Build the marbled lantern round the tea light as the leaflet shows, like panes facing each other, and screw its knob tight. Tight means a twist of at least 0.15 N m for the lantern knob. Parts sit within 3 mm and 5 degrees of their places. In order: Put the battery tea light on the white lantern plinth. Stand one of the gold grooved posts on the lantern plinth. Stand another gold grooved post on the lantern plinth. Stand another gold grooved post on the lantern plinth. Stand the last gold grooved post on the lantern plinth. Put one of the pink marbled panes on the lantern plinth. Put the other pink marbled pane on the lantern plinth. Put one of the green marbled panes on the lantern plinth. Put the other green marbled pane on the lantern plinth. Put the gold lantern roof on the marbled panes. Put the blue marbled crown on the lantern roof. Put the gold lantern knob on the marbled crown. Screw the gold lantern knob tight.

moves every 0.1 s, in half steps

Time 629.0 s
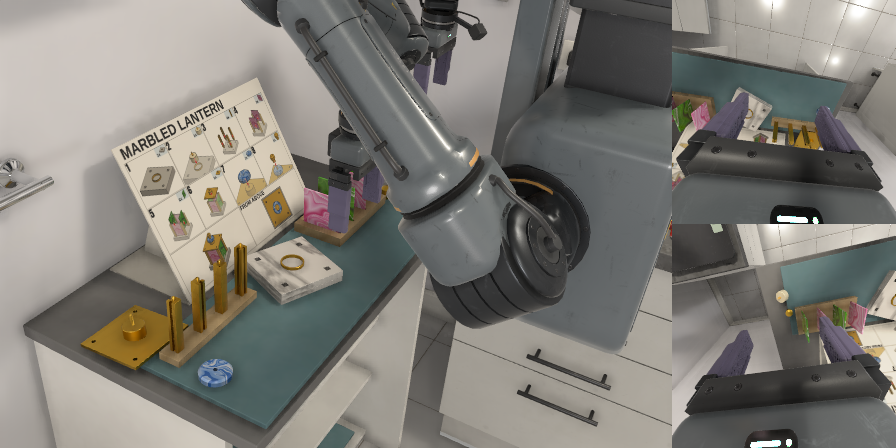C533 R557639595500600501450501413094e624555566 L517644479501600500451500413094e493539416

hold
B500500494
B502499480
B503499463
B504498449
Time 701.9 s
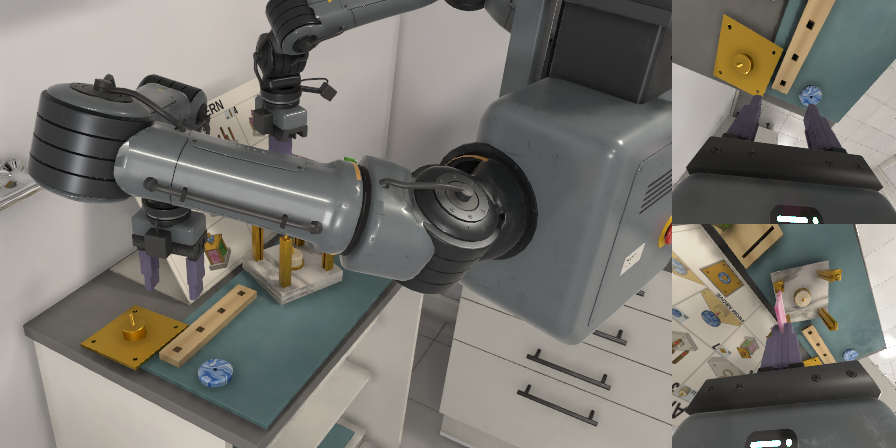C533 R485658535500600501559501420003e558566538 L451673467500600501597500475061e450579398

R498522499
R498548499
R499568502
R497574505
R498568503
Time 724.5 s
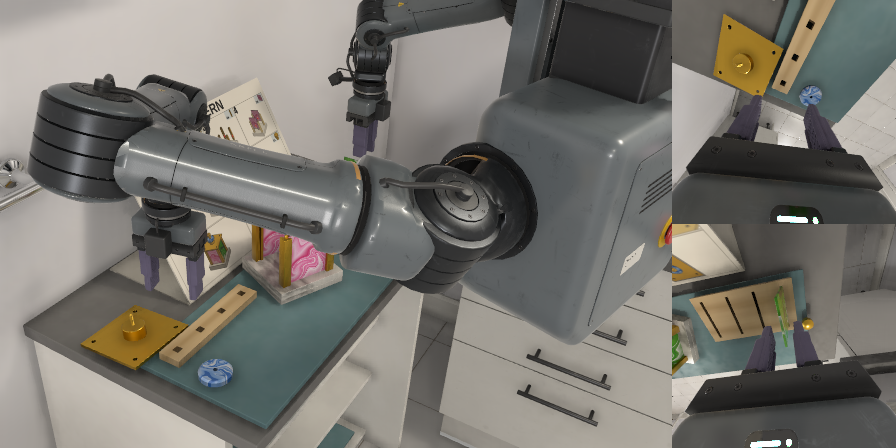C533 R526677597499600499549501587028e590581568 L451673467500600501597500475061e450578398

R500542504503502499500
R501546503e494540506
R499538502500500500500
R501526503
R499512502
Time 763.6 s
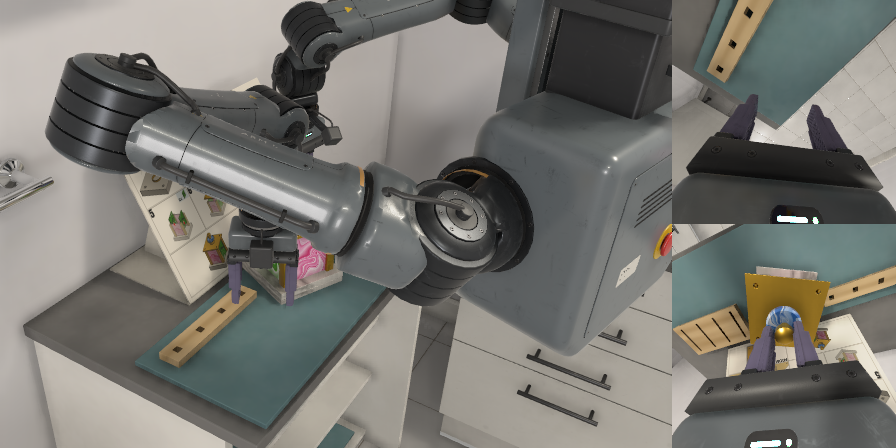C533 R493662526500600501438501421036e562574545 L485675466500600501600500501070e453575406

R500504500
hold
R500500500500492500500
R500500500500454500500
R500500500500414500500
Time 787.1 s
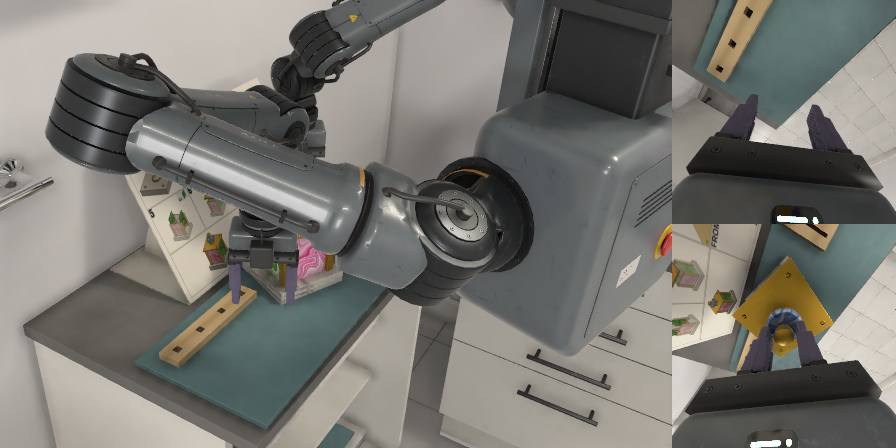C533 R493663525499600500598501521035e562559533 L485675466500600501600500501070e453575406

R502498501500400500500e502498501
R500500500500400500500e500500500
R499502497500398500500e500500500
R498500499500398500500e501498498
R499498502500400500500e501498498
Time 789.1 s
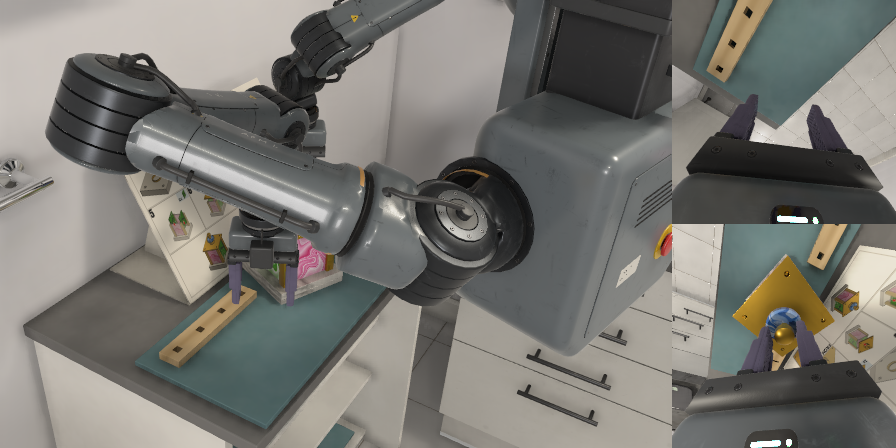C533 R493663526501600501400501492035e562557532 L485675466500600501600500501070e453575406

hold
hold
hold
R500500500500508500500
R500500500500546500500
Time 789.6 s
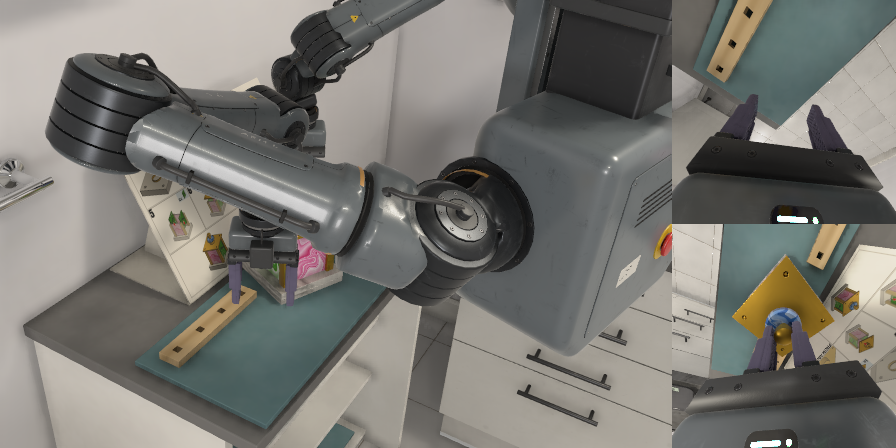C533 R493663526501600501400501495024e562558532 L485675466500600501600500501070e453575406

R500500500500588500500
R500500500499604502500
R501500498499606502500
R500500500500608500500
R498500499500608500500
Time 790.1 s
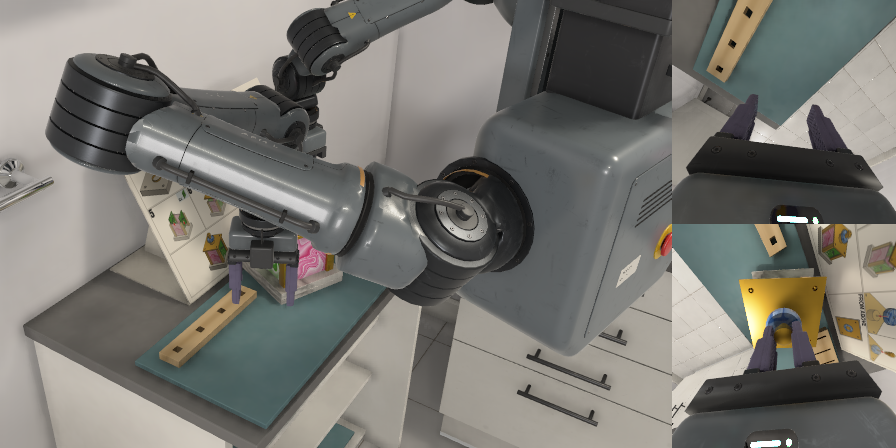C533 R493663525501600500438501578024e562565539 L485675466500600501600500501070e453575406

R500500500500608500500
R500500500500608500500
R500500500500608500500
R500500500500606500500e497524512
R499502502500608500500e499506502
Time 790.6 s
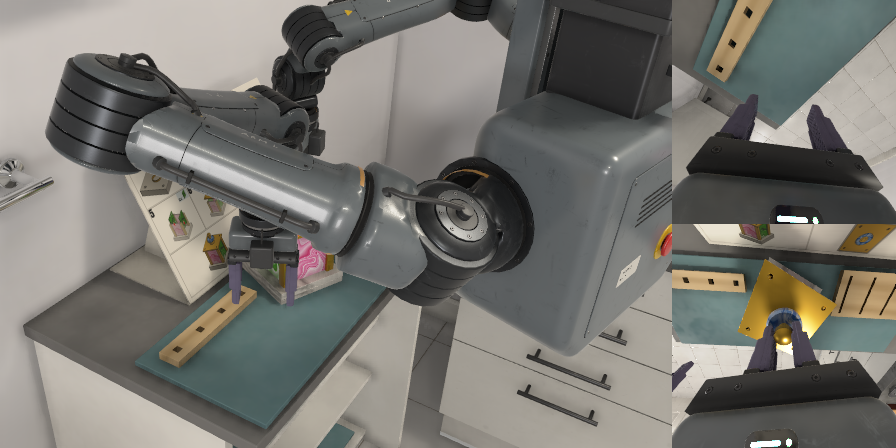C533 R493663525500600499536501593024e562573544 L485675466500600501600500501070e453575406

R497502501500608500500e498500499
R498502499500606500500e498500499
R500502500500608500500e499498497
R502502501502608501500e500500500
R502502501502608501500e500498500
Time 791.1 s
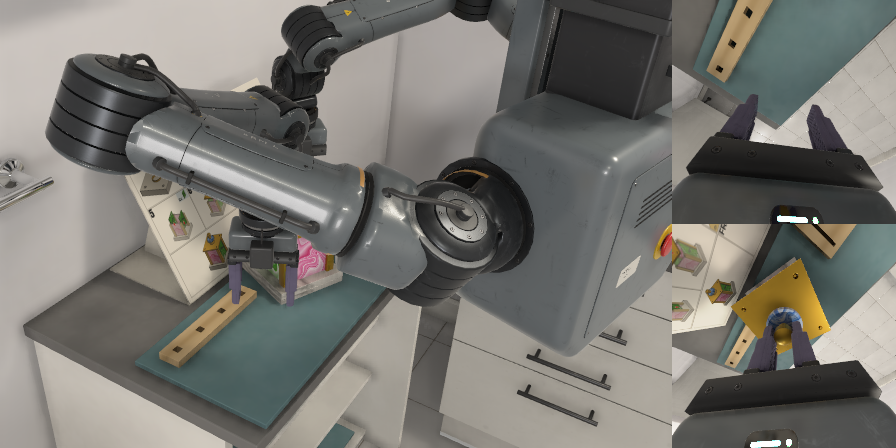C533 R493663525499600500599501516024e562572544 L485675466500600501600500501070e453575406

R502502501500608500500
R500502500500608500500e500502500
R500502500500608500500e498498496
R500502500500606500500e498500499
R500502500500608500500e499498497
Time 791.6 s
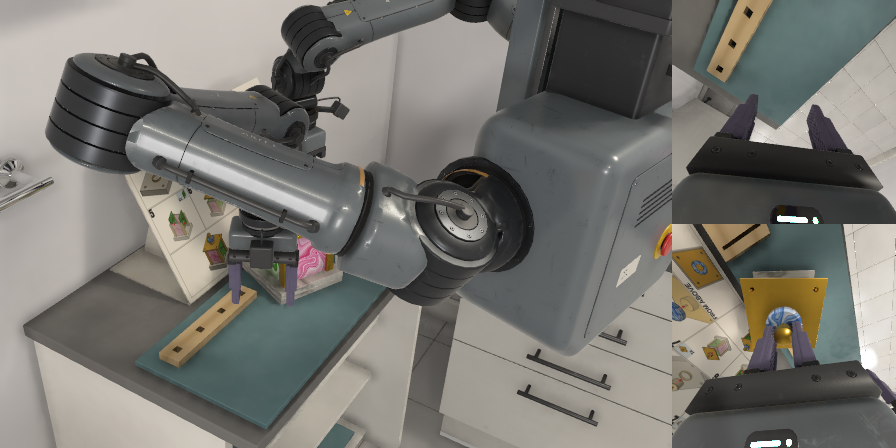C533 R492663526499600501564501423024e562573544 L485675466500600501600500501070e453575406

R500502500500608500500e500502500
R500502500500608500500e500500500
R500502500500600500500e499504502
R500502500500562500500
R500504500500522500500
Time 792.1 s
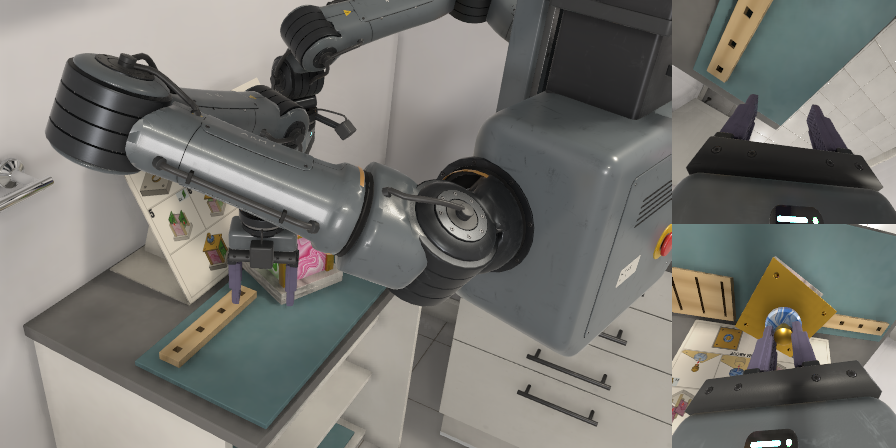C533 R493663526500600501482501402024e562573544 L485675466500600501600500501070e453575406

hold
hold
R501504498500546500500
R501504498500584500500e501504503
R502504501500560500500
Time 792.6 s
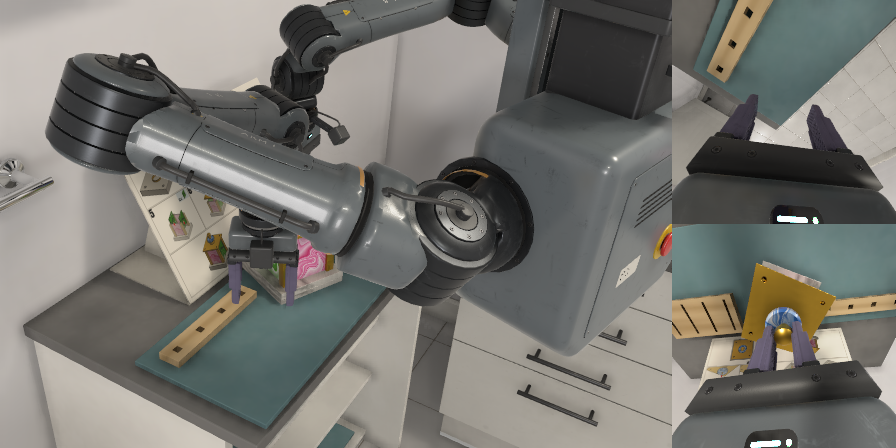C533 R493663526500600501451501413025e562574544 L485675466500600501600500501070e453575406

R502502501500522500500
R500502500
hold
R500502500500500500525
hold
hold
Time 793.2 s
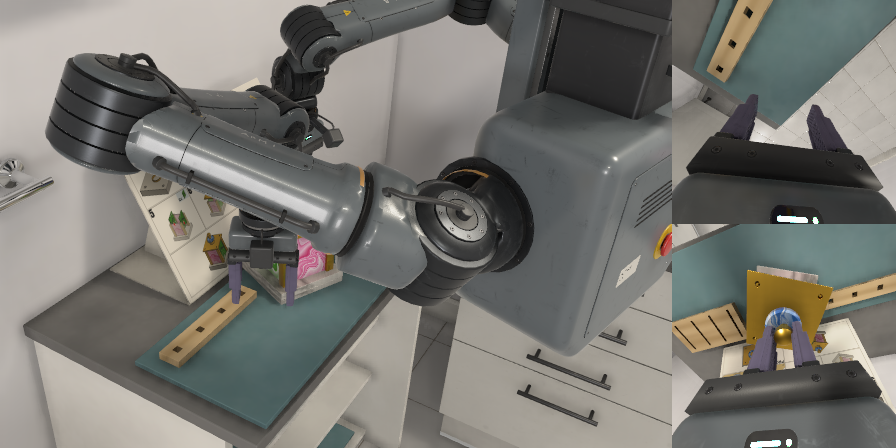C533 R493663526500600501443501418025e562574545 L485675466500600501600500501070e453575406

hold
hold
hold
hold
hold
R504468498
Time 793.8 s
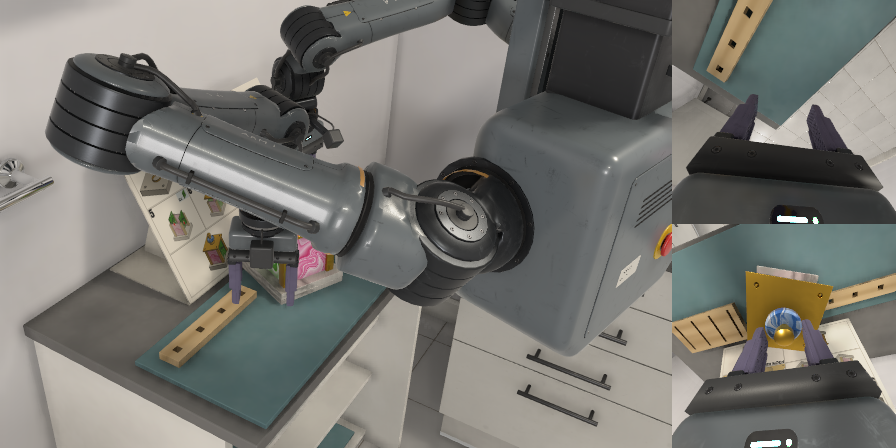C533 R493663526501600501443501418050e562574545 L485675466500600501600500501070e453575406

R509434501e518454492
R524422511e534434492
R543428522500500500520e553438505
R569446533e571458529
R585462537e582470542
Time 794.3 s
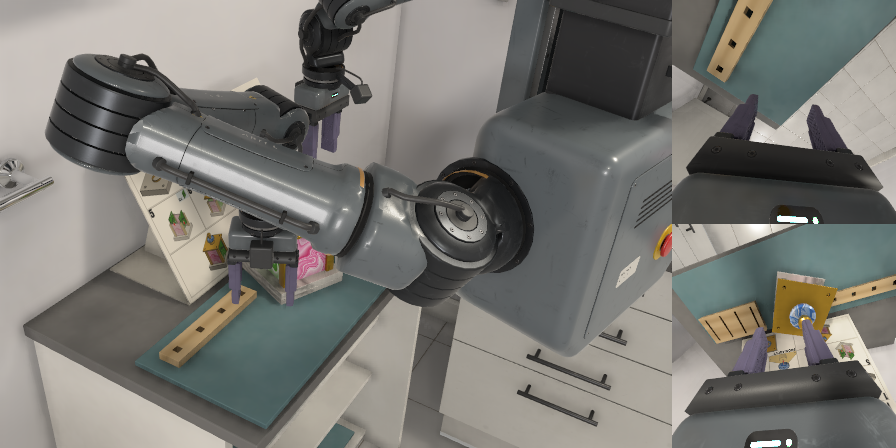C533 R505645531500600501443501418052e574560547 L485675466500600501600500501070e453575406

R578472533e576466528
R560478528e562468513
R533488514
hold
R502500501
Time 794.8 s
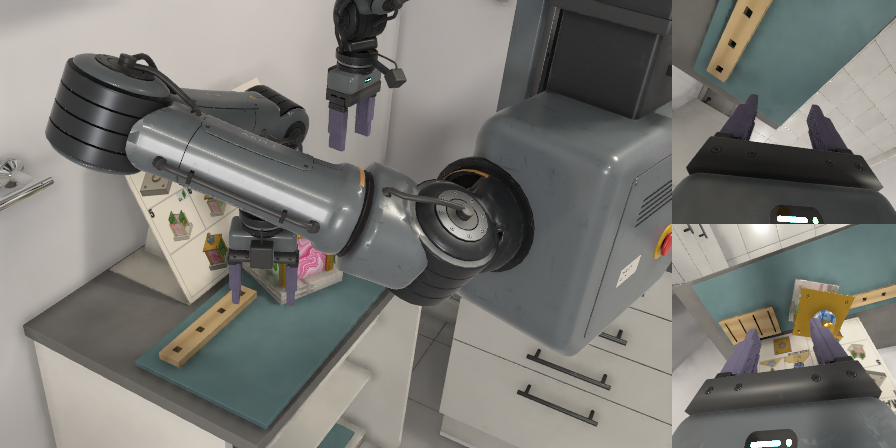C533 R516641536500600501443501418070e588555551 L485675466500600501600500501070e453575406

hold
hold
hold
hold
hold
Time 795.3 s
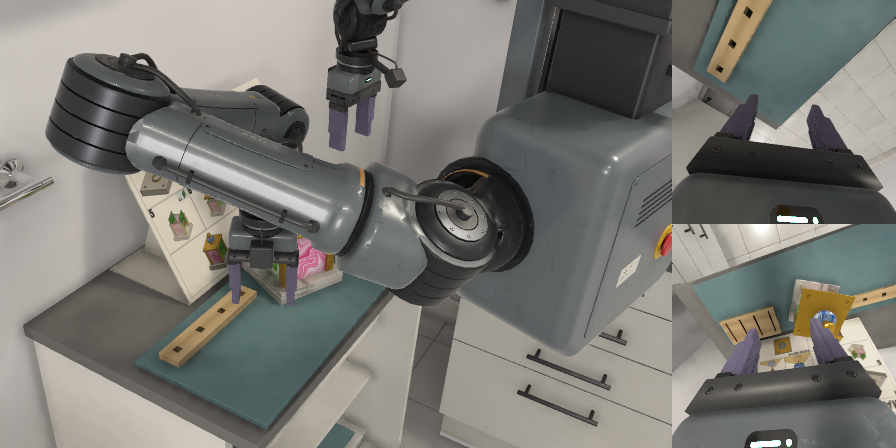C533 R516641536500600501443501418070e588555551 L485675466500600501600500501070e453575406

hold
hold
hold
hold
hold
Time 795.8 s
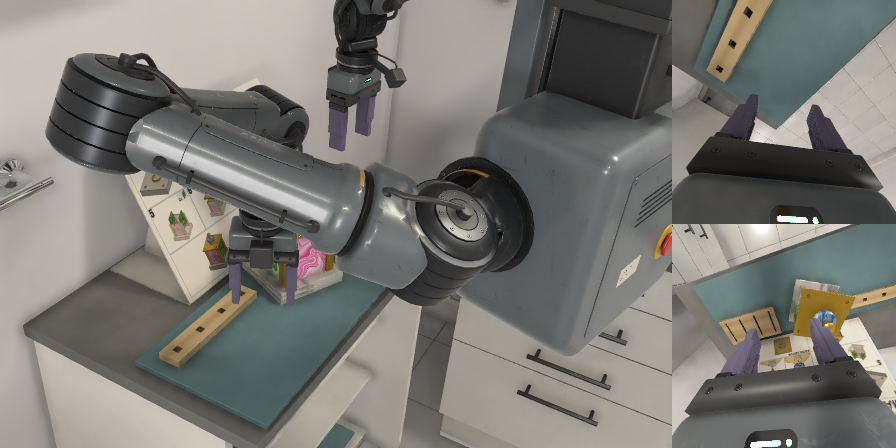C533 R516641536500600501443501418070e588555551 L485675466500600501600500501070e453575406

done
